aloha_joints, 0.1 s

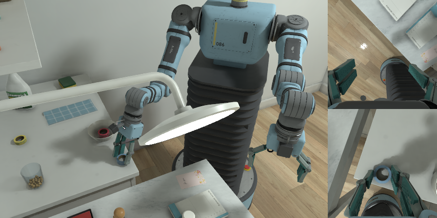R joints 37 5 78 -4 -98 -156, 534 -284 776, 30 -16 -94, -47 -88 0, 43. L joints 70 0 45 0 -115 0, 553 212 901, 0 0 -100, 0 -100 0, 120. Torso joints 263. Camera 1160 95 1507, -76 -27 -59, -33 94 0
[1.216, 0.000, 0.792, 0.000, -2.009, 0.000, 1.00, 0.646, 0.094, 1.369, -0.076, -1.703, -2.716, 0.36, 0.263]

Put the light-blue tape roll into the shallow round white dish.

[1.215, 0.000, 0.794, 0.000, -2.010, 0.000, 1.00, 0.654, 0.096, 1.393, -0.075, -1.734, -2.719, 0.28, 0.263]
